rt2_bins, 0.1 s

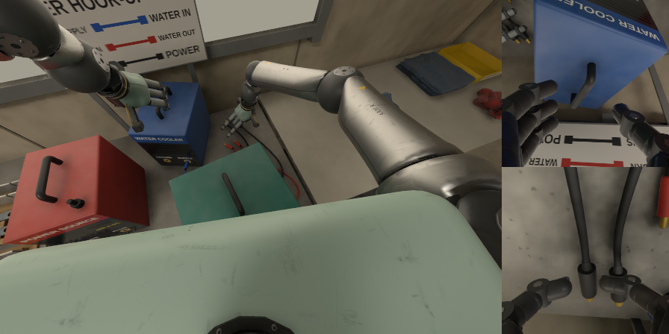R 689 -53 37, 21 16 -97, -50 86 3, 26, tips 0 -23 129, 23 103 129, 0 21 130, -23 102 129. L 544 229 343, 57 5 -82, -8 100 0, 59, tips 0 39 145, 23 -38 147, 0 -38 146, -23 -38 147. Base. Camera 117 -8 698, 44 -7 -90, -15 -99 0

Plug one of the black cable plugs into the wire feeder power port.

0 129 128 122 128 128 128 203 128 128 128 128 128 128 128 128 128 128 128 128 128 128 128 128 128 128 134 128 128 128 128 128 128 128 128 128 128 128 128 128 128 128
